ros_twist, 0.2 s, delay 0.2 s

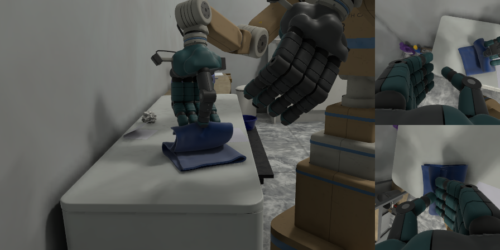R 745 -58 98, 19 27 -95, -31 -90 -31, 0, tips 0 -17 179, 43 5 183, 14 5 183, -14 5 183, -43 5 183. L 785 179 180, 52 -30 -80, -52 -85 -1, 19, tips 0 24 180, 43 -21 183, 14 -21 183, -14 -21 183, -43 -21 183. Camera 1286 561 292, -61 -75 -25, -77 64 -4

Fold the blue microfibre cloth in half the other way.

right_twist: {linear: {x: 0.012, y: 0.031, z: -0.083}, angular: {x: 0.00, y: 0.00, z: 0.00}}
right_gripper: {position: 0.000}
right_thumb: {thumb_x: 0.000, thumb_y: 0.000, thumb_z: 0.000}
right_index: {index_x: 0.000, index_y: 0.000, index_z: 0.000}
right_middle: {middle_x: 0.000, middle_y: 0.000, middle_z: 0.000}
right_ring: {ring_x: 0.000, ring_y: 0.000, ring_z: 0.000}
right_little: {little_x: 0.000, little_y: 0.000, little_z: 0.000}
left_twist: {linear: {x: 0.000, y: 0.000, z: 0.000}, angular: {x: 0.00, y: 0.00, z: 0.00}}
left_gripper: {position: 0.019}
left_thumb: {thumb_x: 0.000, thumb_y: 0.000, thumb_z: 0.000}
left_index: {index_x: 0.000, index_y: 0.000, index_z: 0.000}
left_middle: {middle_x: 0.000, middle_y: 0.000, middle_z: 0.000}
left_ring: {ring_x: 0.000, ring_y: 0.000, ring_z: 0.000}
left_little: {little_x: 0.000, little_y: 0.000, little_z: 0.000}
